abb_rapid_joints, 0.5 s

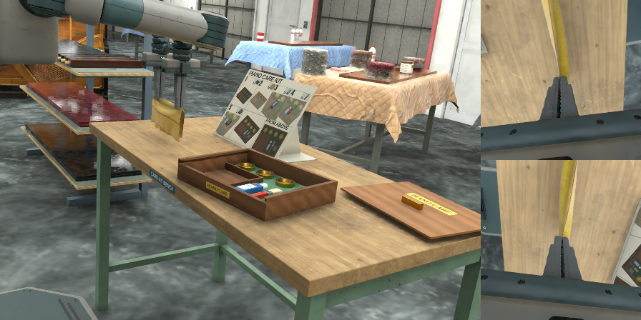R joints 81 14 -92 94 80 -86 -7, 582 17 147, 0 0 -100, 100 -4 0, 2. L joints 81 41 -93 104 81 -83 -29, 595 211 144, 0 0 -100, -100 4 0, 2. Torso joints 843. Base. Camera -317 -1676 526, 55 79 -28, 83 -55 9
T_ROB_R: MoveAbsJ [80.6,13.7,-92.4,93.5,80.4,-85.8,-7.2], vmax, fine, tool0;
T_ROB_R: g_MoveTo 2.4;
T_ROB_L: MoveAbsJ [80.9,40.8,-93.0,103.7,80.8,-82.7,-28.7], vmax, fine, tool0;
T_ROB_L: g_MoveTo 2.4;
Set_torso [842.8];
Set_base [0.0,0.0,0.0];

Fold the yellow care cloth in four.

T_ROB_R: MoveAbsJ [80.6,12.8,-92.1,88.1,80.7,-85.5,-11.8], vmax, fine, tool0;
T_ROB_R: g_MoveTo 0.0;
T_ROB_L: MoveAbsJ [81.0,38.7,-92.5,98.2,81.5,-82.8,-32.1], vmax, fine, tool0;
T_ROB_L: g_MoveTo 0.0;
Set_base [0.0,0.2,0.0];
